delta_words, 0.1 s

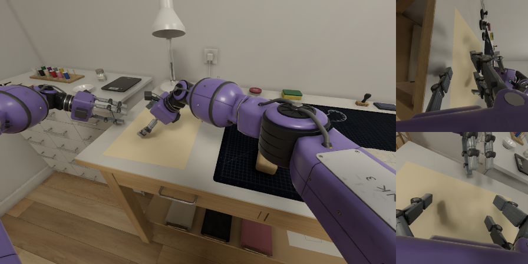R -216 390 548, -73 64 24, 19 -16 97, 128. L -334 379 586, 84 47 27, 45 -88 15, 51. Camera 429, 0 63 78, 100 0 0

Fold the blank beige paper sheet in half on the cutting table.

R down 14 away 1 open 1 L right 5 down 7
